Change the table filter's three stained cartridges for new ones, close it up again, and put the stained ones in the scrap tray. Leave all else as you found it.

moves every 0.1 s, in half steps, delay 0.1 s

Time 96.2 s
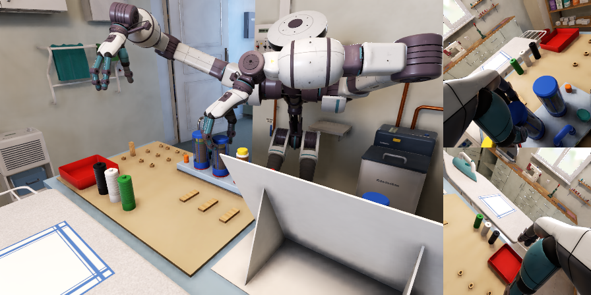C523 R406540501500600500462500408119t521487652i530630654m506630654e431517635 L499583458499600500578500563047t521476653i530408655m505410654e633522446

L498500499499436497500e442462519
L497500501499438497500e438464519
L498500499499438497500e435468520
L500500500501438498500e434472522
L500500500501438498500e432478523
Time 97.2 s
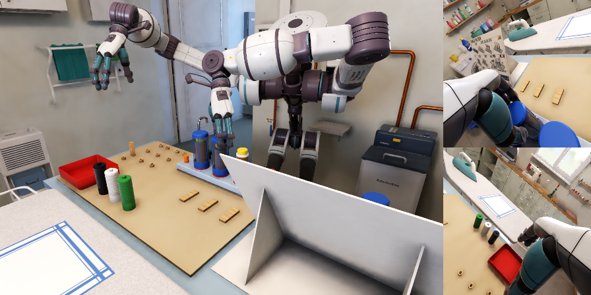C523 R406540501500600500462500408119t521487652i530630654m506630654e431517635 L498583458499600500470500595047t520477653i530409655m505411654e602509456

L498500499501438498500e445508518
L498500499501438498500e448494526
L498500499502442496500e452480532
L498500499501446498500e459486526
L498500499503454499500e469490522
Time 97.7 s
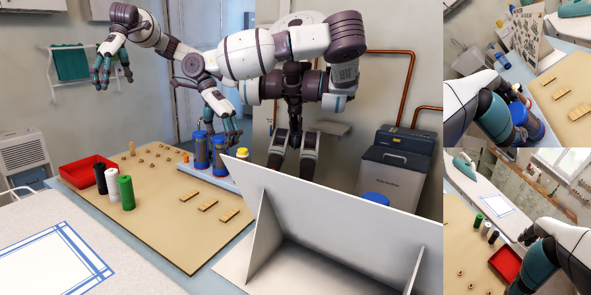C523 R406540501500600500462500408119t521487652i530630654m506630654e431517635 L498582458500600499423501564047t520477653i530409655m505411654e588507462

L500500500503462499500e476494516
L500498500502472501500t505470494m501508498
L500498500502480501500
L500498500501488498500
hold
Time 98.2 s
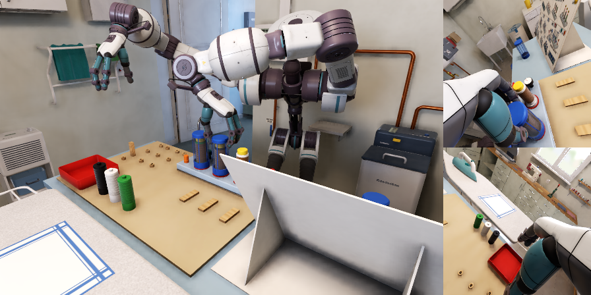C523 R406540501500600500461500408119t521487652i530630654m506630654e431517635 L498582458500600499408500539047t520477653i530409655m505411654e583506465

L500498500502500501500
hold
Lt504478496i499514497m501507498
Lt501492499i500505499m500502499
Lt499500500i500499500m500499500
hold
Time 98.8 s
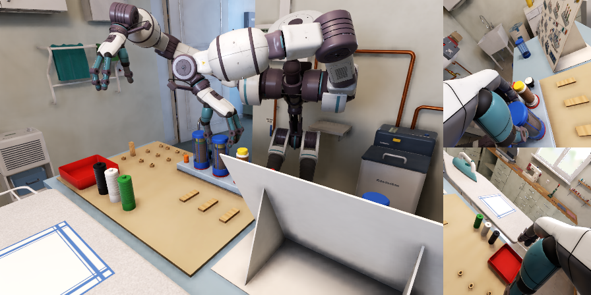C523 R406540501500600500462500408119t521487652i530630654m506630654e431517635 L498582458500600500408500539049t521478654i530408655m505410654e583507465

L500500500t500501500i500499500m500499500
Lm500499500
Lt500502500i500497500m500497500
Lt501505500i500493500m500493500
Lt501506500i500493500m500492500
Lt501504500i500497500
Lt500501500m501498500
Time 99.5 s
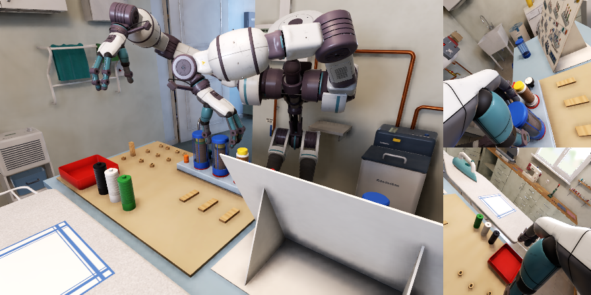C523 R406540501500600500462500408119t521487652i530630654m506630654e431517635 L498582458500600500408500539064t521484654i530400655m505401655e583507465

hold
L500500500500502500500
L498500499500514500500
L499502497500528500500t500499500
L501500498500544500500
L502498501500558500500e535480493
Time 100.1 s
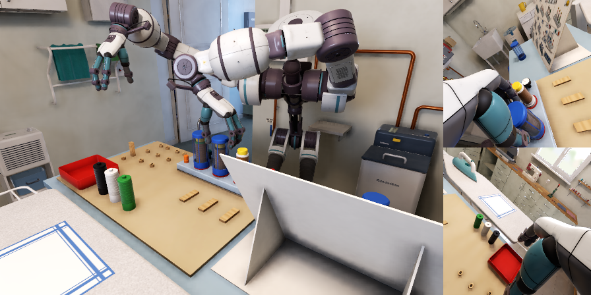C523 R406540501500600500462500408119t521487652i530630654m506630654e431517635 L498583458500600500413500549064t521484654i530400655m506400655e584506465

L502498501499572502500e549478492
L500498500499580502500e561482484
L500500500499582502500e568490477
L500498500499584502500e576514463
L504502502501584503500e584542451
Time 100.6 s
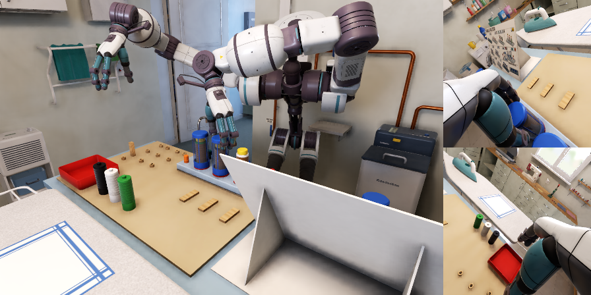C523 R406540501500600500462500408119t521487652i530630654m506630654e431517635 L498582457501600500462500593064t521484654i530400655m506400655e597502462

L503502499501584503500
L503502499501584503500
L502500501501584503500e589534468
L502500501501584503500e588538472
L501500498503584503500e583546474
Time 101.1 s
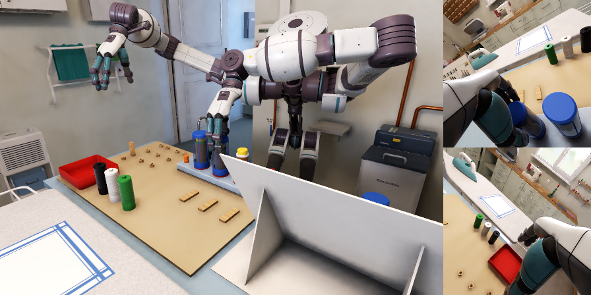C523 R406540501500600500462500408119t521487652i530630654m506630654e431517635 L498583458501600499541500591064t521484654i530400655m506400655e619511451

L502502496504582502500e574554475
L502500496504582502500e561558478
L499502497503578503500e545560480
L499502497503574503500e529560482
L499498497504562502500e517550485
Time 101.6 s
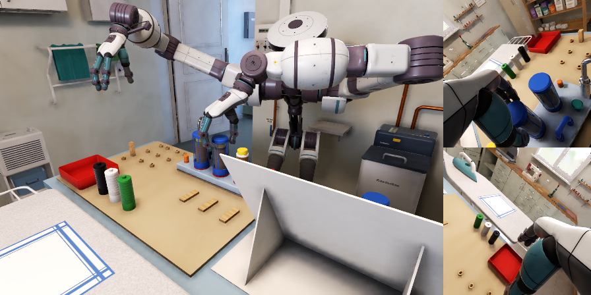C523 R406540501500600500462500408119t521487652i530630654m506630654e431517634 L499583458501600499593499536063t521484654i530400655m506400655e636524445

L501500498504544502500
L498500499504524502500
hold
hold
L500500500500500500500i500501500m500501500
